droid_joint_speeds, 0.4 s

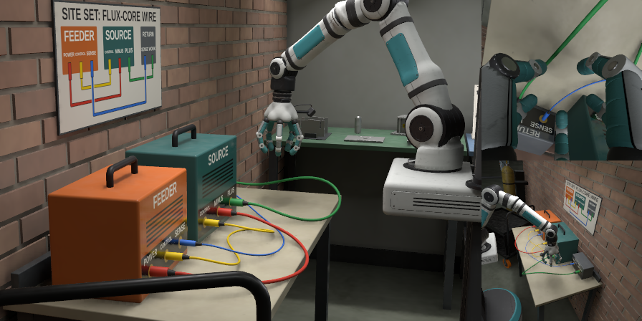R joints 31 22 101 1 54 -96, 526 -274 982, 4 -1 -100, 43 90 1, 70, tips 0 -43 147, 41 -13 147, 25 35 147, -26 35 146, -41 -13 147. Torso joints 647. Base. Camera 58 1760 1359, 27 -94 -20, -96 -28 1

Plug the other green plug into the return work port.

[0.07, -0.47, 0.51, -0.05, 0.03, -0.04, 0.55, 0.000, 0.000, 0.000, 0.000, 0.000, 0.000, 0.000, 0.000, 0.000, 0.000, 0.000, 0.000, 0.000, 0.000, 0.000, 0.000, 0.000, 0.000, 0.000]
